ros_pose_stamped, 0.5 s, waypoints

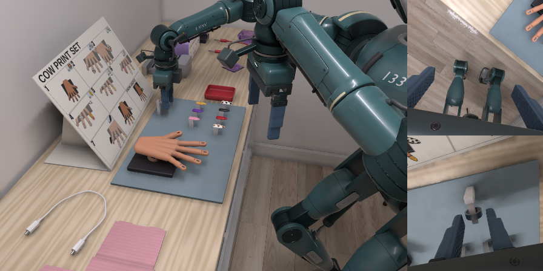R 550 -344 59, 0 0 -100, -40 -92 0, 32. L 407 89 277, 0 0 -100, 0 -100 0, 110. Base. Camera 635 644 666, -16 -78 -60, -98 19 1
right_pose: {position: {x: 0.5505, y: -0.3435, z: 0.0594}, orientation: {x: 0.979, y: -0.205, z: -0.001, w: 0.002}}
right_gripper: {position: 0.0320}
left_pose: {position: {x: 0.4072, y: 0.0888, z: 0.2773}, orientation: {x: 1.000, y: 0.001, z: 0.000, w: 0.000}}
left_gripper: {position: 0.1100}
base: {forward: 0.0000, left: 0.0000, turn_left: 0.000}

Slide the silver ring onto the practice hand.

right_pose: {position: {x: 0.5506, y: -0.3435, z: 0.0576}, orientation: {x: 0.979, y: -0.205, z: -0.001, w: 0.002}}
right_gripper: {position: 0.0288}
left_pose: {position: {x: 0.4071, y: 0.0888, z: 0.2774}, orientation: {x: 1.000, y: 0.001, z: 0.000, w: 0.000}}
